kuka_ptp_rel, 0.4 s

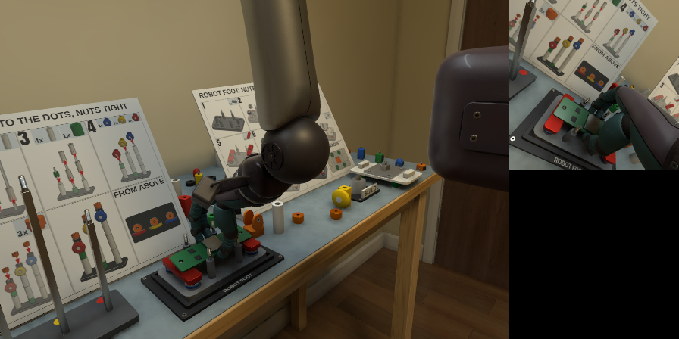R joints -17 67 7 123 21 -62 -1, 459 129 51, 24 2 -97, 97 -1 24, 33, tips 15 22 124, 23 70 125, 6 70 125, -10 43 56, -22 42 51. Torso joints 865. Base. Camera 54 396 329, 71 -63 -31, -68 -73 -6

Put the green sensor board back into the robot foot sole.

PTP_REL {A1 1.41, A2 -2.97, A3 0.02, A4 -1.46, A5 0.35, A6 9.97, A7 -2.13}
GRIP(18.6)
